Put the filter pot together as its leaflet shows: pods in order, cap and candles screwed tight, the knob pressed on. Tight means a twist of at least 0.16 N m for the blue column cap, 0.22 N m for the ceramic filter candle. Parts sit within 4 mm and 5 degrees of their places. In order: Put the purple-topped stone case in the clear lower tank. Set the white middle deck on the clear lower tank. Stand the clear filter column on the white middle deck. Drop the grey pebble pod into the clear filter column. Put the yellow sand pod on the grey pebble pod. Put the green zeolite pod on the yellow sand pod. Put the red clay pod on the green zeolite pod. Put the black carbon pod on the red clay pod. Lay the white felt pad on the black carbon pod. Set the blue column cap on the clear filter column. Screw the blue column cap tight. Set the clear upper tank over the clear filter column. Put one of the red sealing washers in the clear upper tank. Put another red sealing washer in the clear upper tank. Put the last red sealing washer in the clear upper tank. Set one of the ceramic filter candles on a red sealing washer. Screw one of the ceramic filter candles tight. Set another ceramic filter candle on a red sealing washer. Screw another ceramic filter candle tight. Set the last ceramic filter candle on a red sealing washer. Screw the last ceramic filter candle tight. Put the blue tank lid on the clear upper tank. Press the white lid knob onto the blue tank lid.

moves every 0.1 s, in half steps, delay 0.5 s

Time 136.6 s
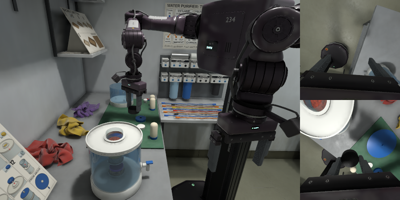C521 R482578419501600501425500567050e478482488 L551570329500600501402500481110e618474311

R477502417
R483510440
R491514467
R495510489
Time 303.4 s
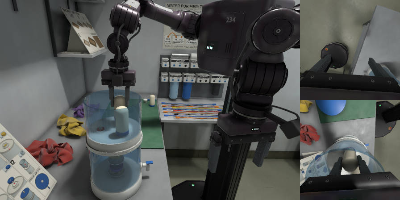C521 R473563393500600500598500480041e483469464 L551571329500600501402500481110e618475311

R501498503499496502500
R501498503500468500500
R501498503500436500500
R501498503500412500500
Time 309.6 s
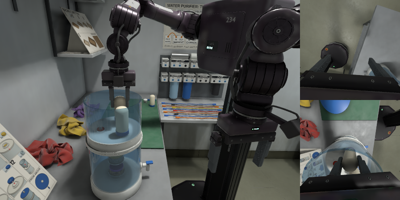C521 R474563393500600500599500490041e483470464 L551571329500600501402500481110e618475311

R501500503500502500500
hold
hold
R502498504499494502500
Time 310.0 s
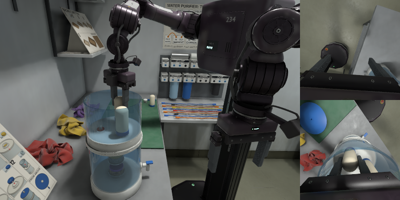C521 R474563393500600500578500438041e482472464 L551571329500600501402500481110e618475311

R502498504499468502500
R502498504500436500500e507484493
R501498503500412500500
R501498503500398500500
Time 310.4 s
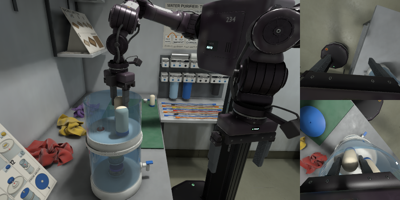C521 R474563393500600500578500437049e482472464 L551571329500600501402500481110e618475311

R501498503500392500500e511474491
R501498503500392500500
R501498503499392502500e515472486
R502500504499392502500
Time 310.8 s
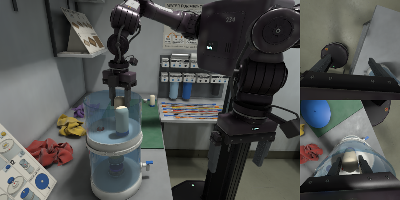C521 R474563393500600500597500476049e483469463 L551571329500600501402500481110e618475311

R502498504500392500500
R501498503500392500500e507494490
R501498503500392500500e499504497
R501500506500390500500e501502496
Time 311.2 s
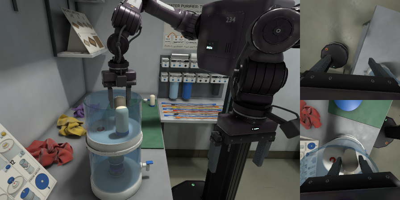C521 R473563393500600500583500555049e486463462 L551571329500600501402500481110e618475311

R501500503500390500500e501502496
R501498503499392502500e498508496
R502498504499392502500e500504493
R502500504500392500500e502500494
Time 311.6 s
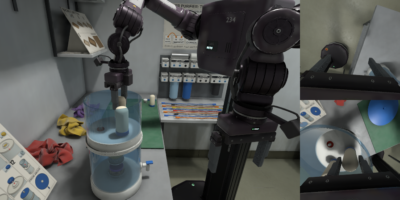C521 R474563393500600500516500599049e487460461 L551571329500600501402500481110e618475311

R501500503500390500500e500504493
R501500503500390500500e499506494
R501498503500392500500e499504497
R501498503500392500500e499504497
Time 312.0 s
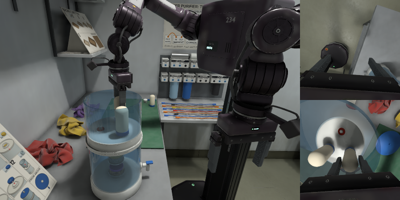C521 R474563393500600500437500578049e487460461 L551571329500600501402500481110e618475311

R502498504499392502500
R502498504499394502500e501502496
R502498504500406500500
R501500503500424500460e496510495
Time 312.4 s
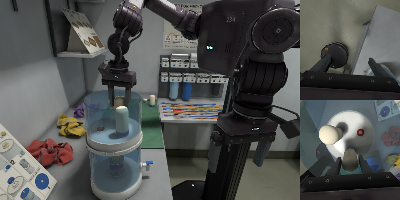C521 R474563393500600500400500505049e487460461 L551571329500600501402500481110e618475311

R501500503500454500460
R499500504500484500460
R501498503
R502498504500500500460
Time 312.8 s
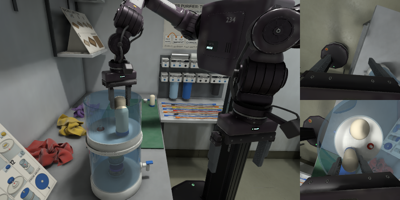C521 R474563393500600500425500433049e488459461 L551571329500600501402500481110e618475311

R502498504500500500490
R502498504500500500490
R502498504500500500490
hold
